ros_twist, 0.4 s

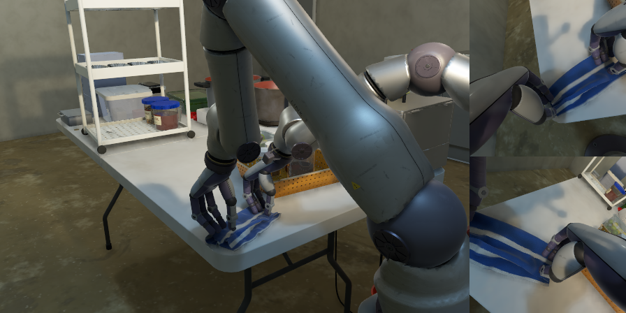R 537 258 20, -13 -5 -99, 83 54 -14, 19, tips 16 33 137, 24 69 138, 6 69 137, -13 70 134. L 419 376 55, -19 -24 -95, -75 -59 30, 17, tips 17 -35 137, 24 -68 138, 6 -68 138, -13 -68 134. Camera -368 519 481, 93 -20 -32, -22 -98 -3

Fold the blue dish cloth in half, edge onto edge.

right_twist: {linear: {x: -0.016, y: -0.013, z: 0.001}, angular: {x: 0.00, y: 0.00, z: 0.00}}
right_gripper: {position: 0.020}
right_thumb: {thumb_x: 0.000, thumb_y: 0.000, thumb_z: 0.000}
right_index: {index_x: 0.000, index_y: 0.000, index_z: 0.000}
right_middle: {middle_x: 0.000, middle_y: 0.000, middle_z: 0.000}
right_ring: {ring_x: 0.000, ring_y: 0.000, ring_z: 0.000}
left_twist: {linear: {x: 0.000, y: 0.000, z: 0.000}, angular: {x: 0.00, y: 0.00, z: 0.00}}
left_gripper: {position: 0.017}
left_thumb: {thumb_x: 0.000, thumb_y: 0.000, thumb_z: 0.000}
left_index: {index_x: 0.000, index_y: 0.000, index_z: 0.000}
left_middle: {middle_x: 0.000, middle_y: 0.000, middle_z: 0.000}
left_ring: {ring_x: 0.000, ring_y: 0.000, ring_z: 0.000}
